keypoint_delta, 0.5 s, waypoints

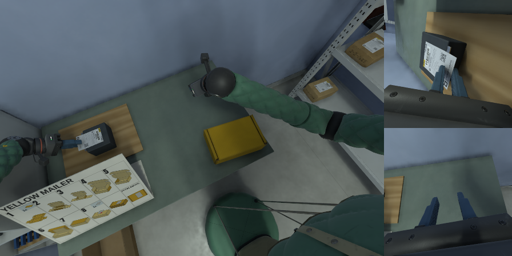R 0 593 446, -34 76 55, 84 -1 54, 40. L -553 762 255, 64 71 31, -64 71 -30, 15. Base. Camera 1655, -3 92 39, 100 3 0

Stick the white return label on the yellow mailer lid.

R500500500 L505494502507493504494507498
